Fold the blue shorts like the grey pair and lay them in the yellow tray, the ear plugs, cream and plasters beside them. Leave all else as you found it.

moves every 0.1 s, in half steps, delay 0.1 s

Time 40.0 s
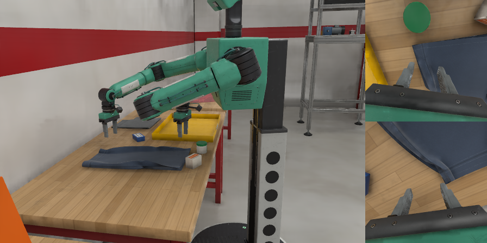C515 R401626649500600500449501414060e463550715 L496626639500600501448500414050e465566554

R537468503500532500500 L461460430500534500500
R537468503500532500500 L463458429498532501500
R539466502500532500500 L465456428498532501500
R539466502500532500500 L465456428500532500500
R540468501500532500500 L464456426500532500500
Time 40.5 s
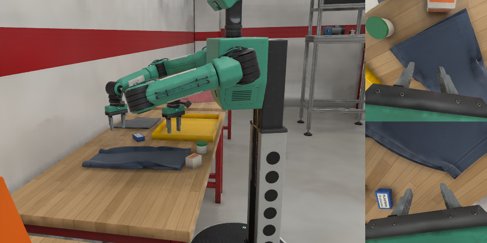C515 R411618650500600500425500434060e467547723 L486615620499600501424500435050e461554533

R540470503500534500500 L463458429497532499500
R542470502500534500500 L462462434497532499500
R549474495501532497500e510488515 L452474442500532500500
R558478487501532497500 L444486448500534500500
R560480484500532500500 L443494453498534501500
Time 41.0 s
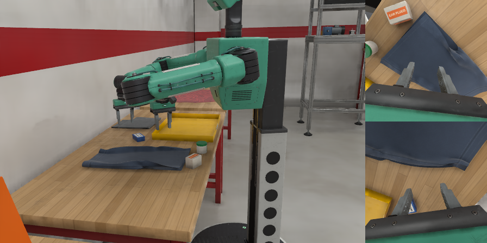C515 R421611651500600500409500458060e471545729 L475606604500600501409500458050e463543512

R561480481500532500500 L440494457498532501500e511476458
R562480483500534500500 L441492459500532500500e512474462
R564480482500534500500 L441490459500534500500e514482465
R564480482500532500500 L443490458501534502500e515486467
R562482483500532500500 L442492456501532502500
